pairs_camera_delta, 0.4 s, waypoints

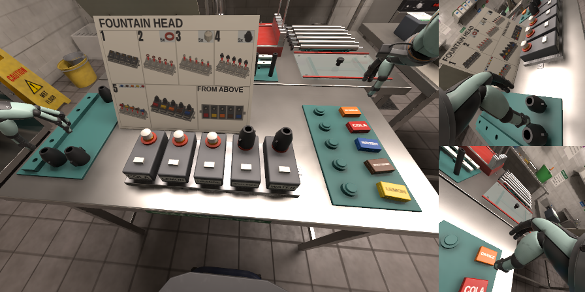R 423 -173 471, 3 59 81, 35 -76 55, 59, tips 13 3 105, 18 75 105, 4 75 105. L -400 -21 393, 3 59 81, -73 57 -38, 64, tips 13 -1 105, 18 -78 106, 3 -77 106. Base. Head 5 37. Camera 404, -3 -59 -81

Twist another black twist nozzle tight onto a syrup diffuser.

R: position x=+0 y=+0 z=+0 rotation rx=+0.0 ry=+0.0 rz=+0.1 grip=+1 thumb thumb_x=+0 thumb_y=+0 thumb_z=+0 index index_x=+0 index_y=+0 index_z=+0 middle middle_x=+0 middle_y=+0 middle_z=+0 | L: position x=-54 y=+14 z=+16 rotation rx=-0.2 ry=-3.9 rz=-4.6 grip=+1 thumb thumb_x=+0 thumb_y=+0 thumb_z=+0 index index_x=+0 index_y=+0 index_z=+0 middle middle_x=+0 middle_y=+0 middle_z=+0 | base forward=+0 left=+0 turn_left=+0.0
